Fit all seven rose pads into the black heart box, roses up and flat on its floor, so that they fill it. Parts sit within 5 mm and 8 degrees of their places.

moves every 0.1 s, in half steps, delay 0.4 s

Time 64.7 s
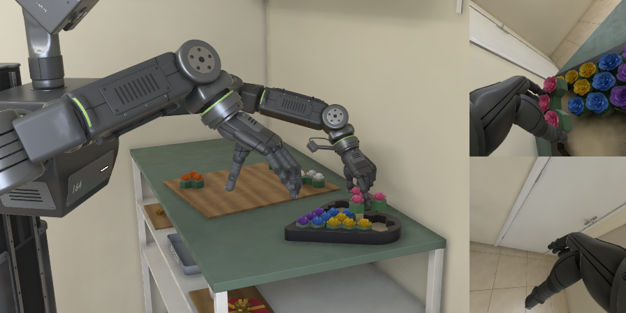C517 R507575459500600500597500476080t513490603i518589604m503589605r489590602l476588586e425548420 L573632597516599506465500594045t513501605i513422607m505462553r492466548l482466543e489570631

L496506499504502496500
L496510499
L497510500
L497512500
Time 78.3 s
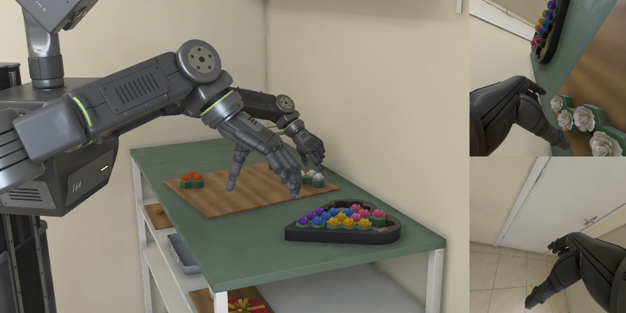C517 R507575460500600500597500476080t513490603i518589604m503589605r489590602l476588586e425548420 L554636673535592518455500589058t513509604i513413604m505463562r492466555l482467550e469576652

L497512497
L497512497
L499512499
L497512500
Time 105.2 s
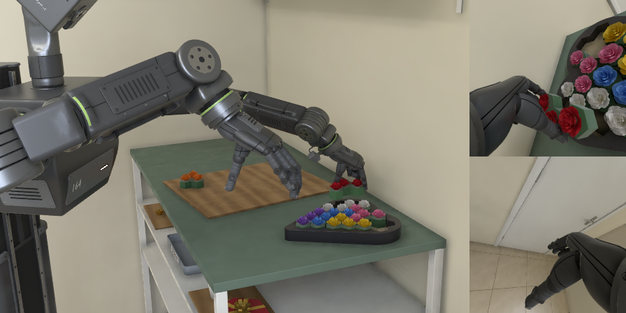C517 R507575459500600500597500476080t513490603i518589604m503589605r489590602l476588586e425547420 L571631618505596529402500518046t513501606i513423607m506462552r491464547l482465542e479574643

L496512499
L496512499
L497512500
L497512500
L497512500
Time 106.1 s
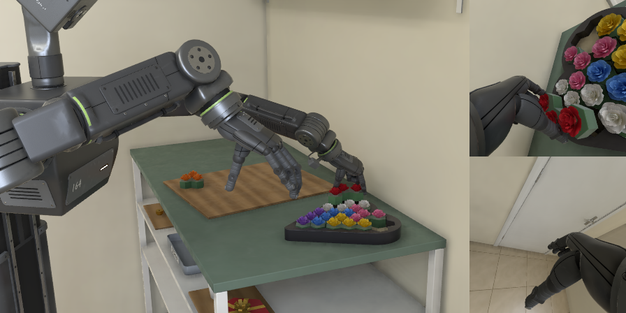C517 R507575459500600500597500476080t513490603i518589604m503589605r489590602l476588586e425547420 L570635618505595532402499518046t513501606i513423607m506462552r491464547l482465542e480575642

hold
hold
hold
L496500502
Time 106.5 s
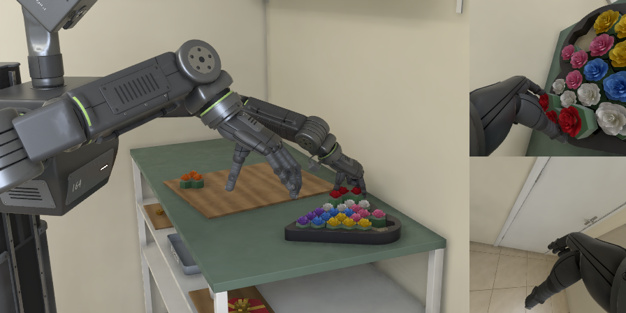C517 R507575459500600500597500476080t513490603i518589604m503589605r489590602l476588586e425547420 L570637618505595532402499518046t513501606i513423607m506462552r491464547l482465542e480576642

L496502502500498500500
L496504502
L497506500
L497506500
L499506499
L497506500
L497504500
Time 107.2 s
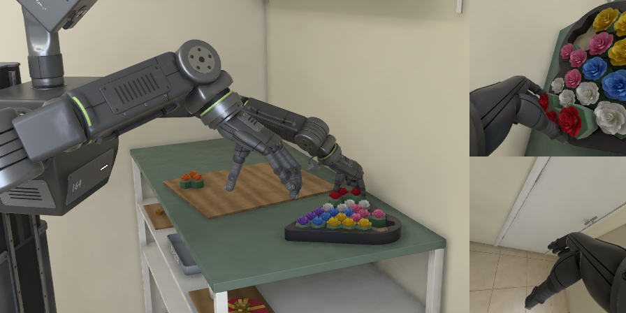C517 R507575459500600500597500476080t513490603i518589604m503589605r489590602l476588586e425547420 L570638618505595532402499518046t513501606i513423607m506462552r491464547l482465542e480577642

L497504500
L499504499
L499506499
L500506500
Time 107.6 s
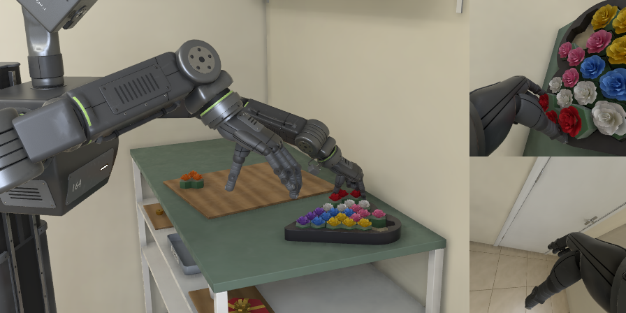C517 R507575459500600500597500476080t513490603i518589604m503589605r489590602l476588586e425547420 L570639618504595532402499518046t513501606i513423607m506462552r491464547l482465542e480577641

hold
hold
L497500500
hold
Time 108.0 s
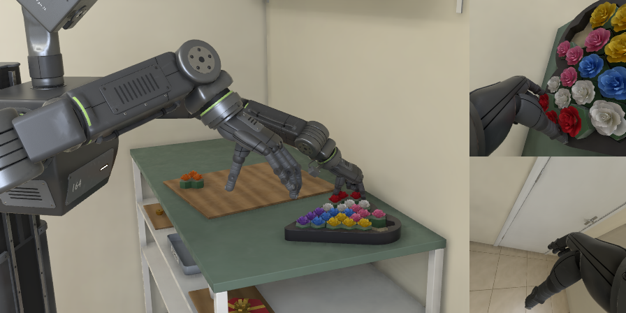C517 R507575459500600500597500476080t513490603i518589604m503589605r489590602l476588586e425547420 L570641618505595532402499518046t513501606i513423607m506462552r491464547l482465542e480578641

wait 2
Lt500490502i500513501
Lt500497501i500504501
Lt500501500i500499500
Lt500501500i500499500
Lt500501500i500499500
Lt500501500i500499500
hold
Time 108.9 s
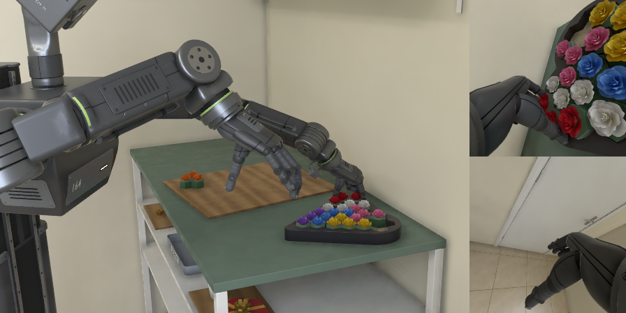C517 R507575459500600500597500476080t513490603i518589604m503589605r489590602l476588586e425547420 L570641618505595532402499518048t513502606i513422607m506462552r491464547l482465542e480578641

hold
hold
hold
hold
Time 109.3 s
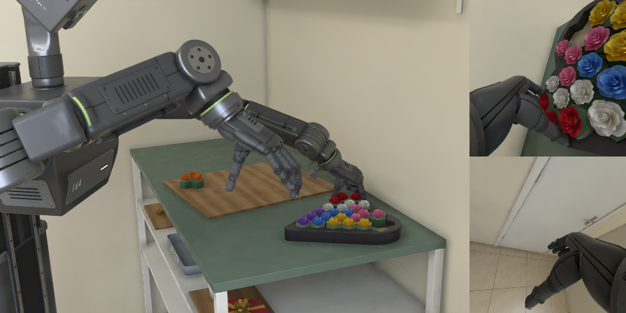C517 R507575459500600500597500476080t513490603i518589604m503589605r489590602l476588586e425547420 L570641618505595532402499518050t513504605i513420607m506462552r491464547l482465542e480578641

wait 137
L499496499
L499486499
L496472499
L489454504t500502499i500497499m500501504r500500501l500501503e495478512
L477442511499500499500t500504499i500495498m500502506r500502505
L453440526496498499500i500494498m500502506r500501504l501502505
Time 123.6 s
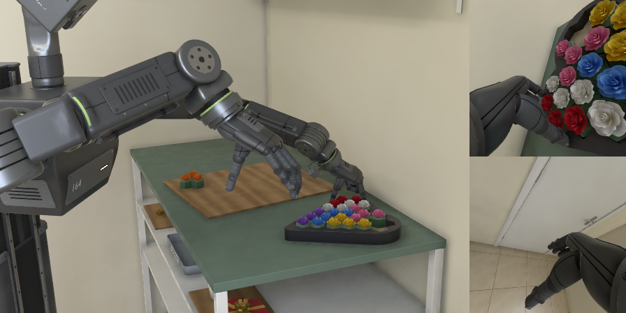C517 R507575459500600500597500476080t513490603i518589604m503589605r489590602l476588586e425547420 L570641618504595532402499518051t513504605i513420606m506462552r491464547l482465542e480578641

L430446540493498502500t500503499i500493498m500500505l500501502
L414458552490496502500t500502499m500499504r501501503l500500501
L407468557490496502500l500500501
L404482557490496502500m500500502r500501503
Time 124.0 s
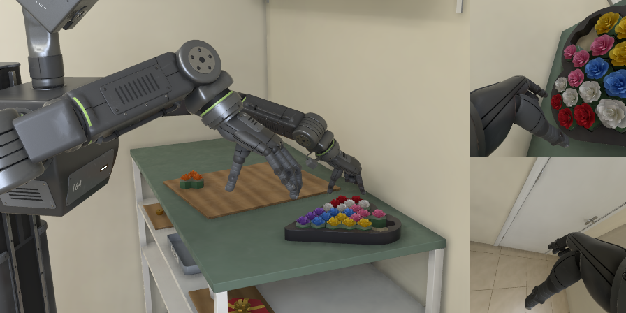C517 R507575459500600500597500476080t513490603i518589604m503589605r489590602l476588586e425548420 L567632619505595531402500517053t513508604i513419606m506464558r491466551l482466546e477574645

L403490556492496503500r500500502l501501503
L403496556490496502500
L403498556490496502500
L400500556489496504500l500500501
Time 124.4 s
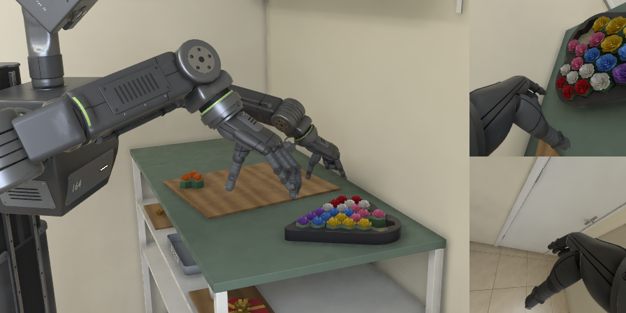C517 R507575460500600500597500476080t513490603i518589604m503589605r489590602l476588586e425548420 L552626628504596526401500515059t513509603i513413605m506463562r492467554l482467547e463570657

L400498556489498504500
L400498556489498504500
L402498557490496502500e395478516
L402498557490496502500
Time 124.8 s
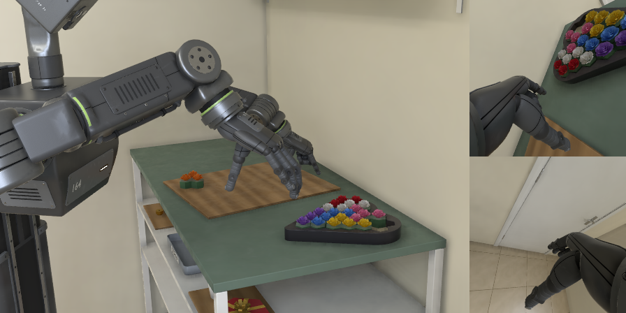C517 R507575460500600500597500476080t513490603i518589604m503589605r489590602l476588586e425548420 L538626636503598522401500514059t513509603i513413604m506464562r492466555l482467550e450568663

L402498557490496502500
L402498557490496502500e396478496
L401500554490496502500
L403500553489496501500
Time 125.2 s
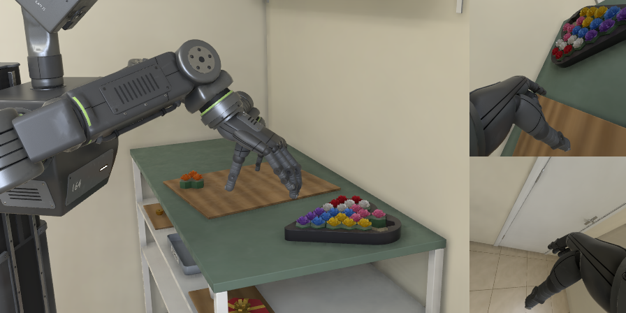C517 R507575460500600500597500476080t513490603i518589604m503589605r489590602l476588586e426548420 L519626647502599515401500511059t513509603i513413604m506464562r492466555l482467550e427563668

L401502554489496501500
L403500556490496502500e411478474
L403500556490498502500
L403504556490498502500
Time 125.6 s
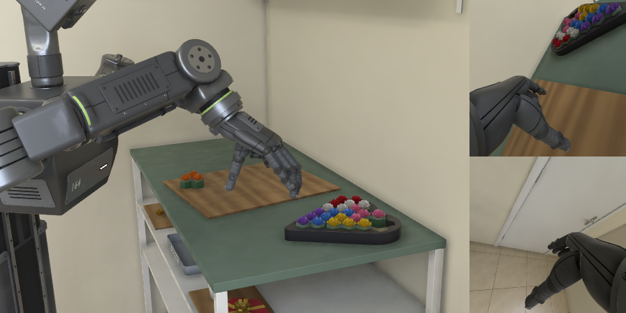C517 R507575460500600500597500476080t513490603i518589604m503589605r489590602l476588586e426547420 L505626655501599510400500510059t513509603i513413604m506464562r492466555l482467550e414560667

L403510556490496502500
L404516554492496501500e423528467
L407522551492496501500
L415524545492498501500
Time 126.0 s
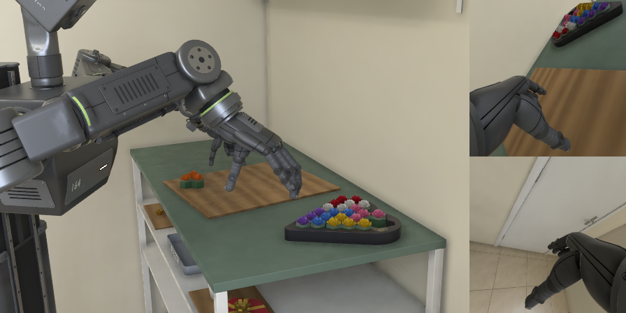C517 R507575460500600500597500476080t513490603i518589604m503589605r489590602l476588586e426547420 L488627664500600504400500508059t513509603i513413604m506464562r492466555l482467550e398555663

L426524541492498501500
L442518532
L458512524496498502500e482514487
L475506513
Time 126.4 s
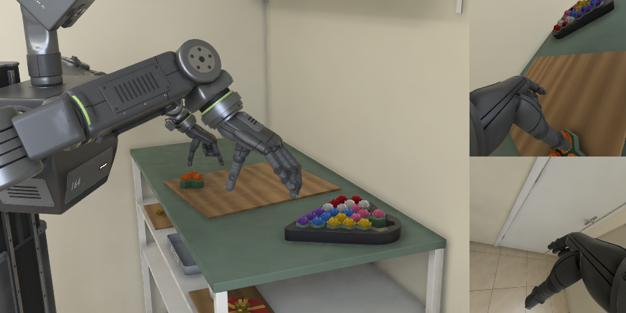C517 R507575459500600500597500476080t513490603i518589604m503589605r489590602l476588586e426547420 L472629673501600499400501505059t513509603i513413604m506464562r492466555l482467550e384559657

L486502507499500501500
hold
hold
hold
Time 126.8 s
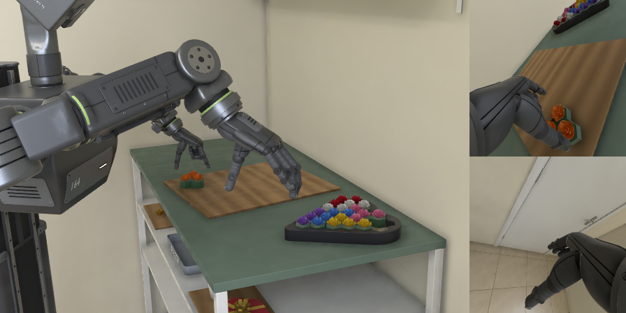C517 R507575460500600500597500476080t513490603i518589604m503589605r489590602l476588586e426547420 L462633678500600495400500504059t513509603i513413604m506464562r492466555l482467550e377564653

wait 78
L499500499e501492501
L499504499
L497508500e509486505
L499510501
L499512501e510490506
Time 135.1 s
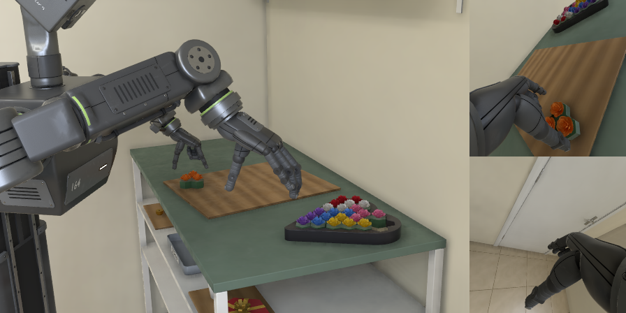C517 R507575460500600500597500476080t513490603i518589604m503589605r489590602l476588586e426547420 L462633678500600495400500505059t513509603i513413604m506464562r492466555l482467550e377564653

L500512500
L499514499
L497514500
L497512500
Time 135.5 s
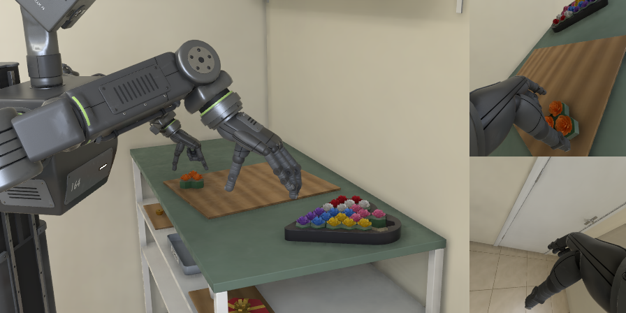C517 R507575460500600500597500476080t513490603i518589604m503589605r489590602l476588586e426548420 L462634679500600495400500505059t513509603i513413604m506464562r492466555l482467550e378562653

L499512499
L499512499
L499514499
L499514499
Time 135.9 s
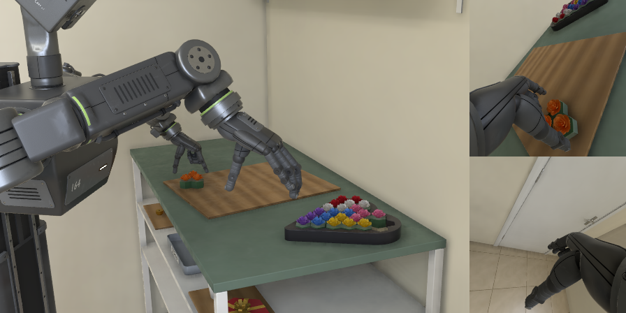C517 R507575460500600500597500476080t513490603i518589604m503589605r489590602l476588586e426547420 L462637679500600495400500505059t513509603i513413604m506464562r492466555l482467550e379562654

L500514500
L499514501
L497514500e509498505
L497514500
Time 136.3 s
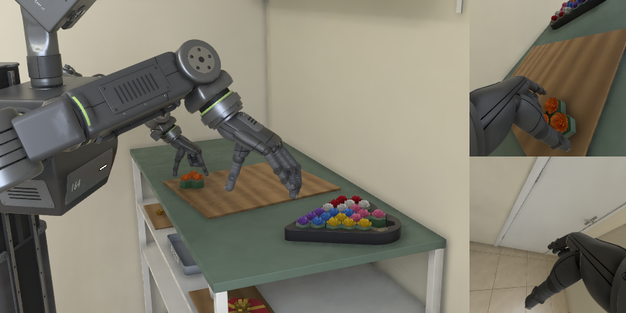C517 R507575460500600500597500476080t513490603i518589604m503589605r489590602l476588586e426547420 L462639679500600495400500505059t513509603i513413604m506464562r492466555l482467550e379564654

L497512500e510490506
L497508500
hold
L499502499
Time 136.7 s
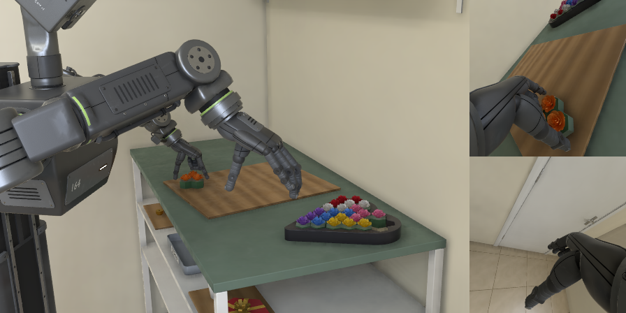C517 R507575460500600500597500476080t513490603i518589604m503589605r489590602l476588586e426548420 L462642679500600495400500505059t513509603i513413604m506464562r492466555l482467550e380564655

hold
hold
hold
hold
